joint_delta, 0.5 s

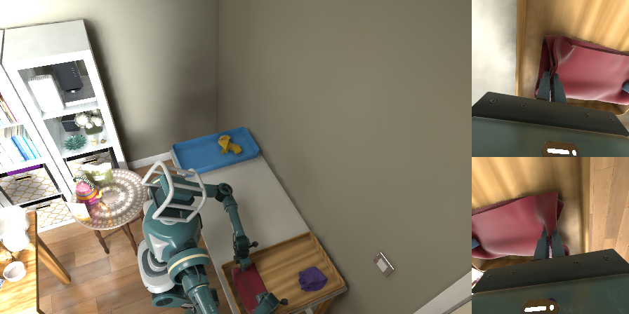R joints 78 87 -102 113 -89 64 22, 337 -383 802, -1 20 -98, 3 -98 -20, 7. L joints 70 -6 -95 88 -111 76 98, 330 -164 801, 1 -19 -98, 4 -98 19, 5. Torso joints 358. Base. Camera -38 -810 2451, 27 62 -73, 93 -36 4

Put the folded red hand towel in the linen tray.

R494484496517422517564511 L508464487452523543488512
